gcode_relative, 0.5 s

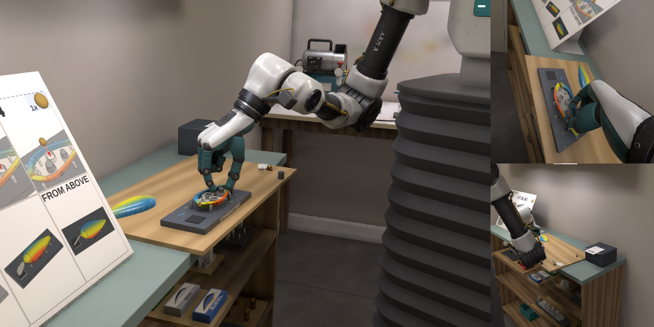R 392 -347 51, 0 0 -100, 91 -42 -1, 7, tips 15 30 125, 15 62 126, 6 43 73, -10 41 65, -21 39 59. Base. Camera 1009 275 352, -71 -65 -28, -68 73 3

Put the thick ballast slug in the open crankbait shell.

G91 G1 X-0.5 Y-3.9 Z20.1 A0.1 B0.1 C-1.0 S6.6
M100 (ring) 0.0 0.0 -1.4
